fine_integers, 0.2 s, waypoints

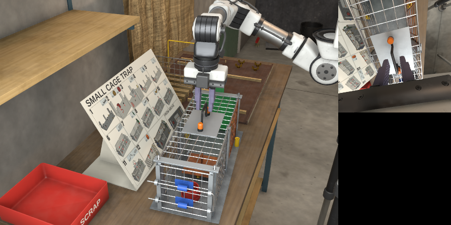R 542 375 215, 0 0 -100, -99 -11 0, 25. Base. Camera 258 1240 732, 36 -78 -51, -91 -40 -2
54185,37497,21511,-23358,20974,-12,2470,0,0,0

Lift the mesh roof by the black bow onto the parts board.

54186,37496,20611,-23347,20984,5,2470,-3,1,0
